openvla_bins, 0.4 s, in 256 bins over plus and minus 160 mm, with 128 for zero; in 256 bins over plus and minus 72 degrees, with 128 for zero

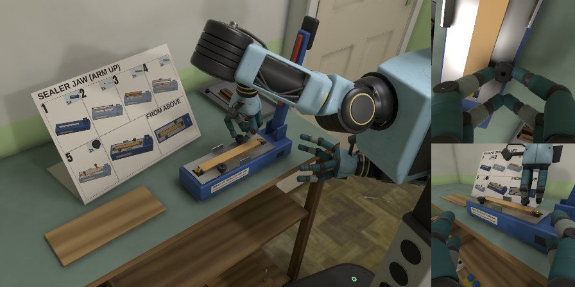R 233 37 1048, -98 -13 13, 18 -60 78, 112, tips 19 -66 131, 19 66 131, -19 66 131, -19 -66 131. L 79 -32 1138, -4 79 61, -85 -35 40, 18, tips 19 17 131, 19 -17 131, -19 -5 127, -19 7 127. Base. Camera 757, 4 -79 -62

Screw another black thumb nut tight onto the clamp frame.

128 128 128 128 128 128 255 128 128 128 128 128 128 128 128 128 128 128 128 132 132 124 126 169 160 7 128 128 128 128 128 128 128 128 128 128 128 128 128 128 128
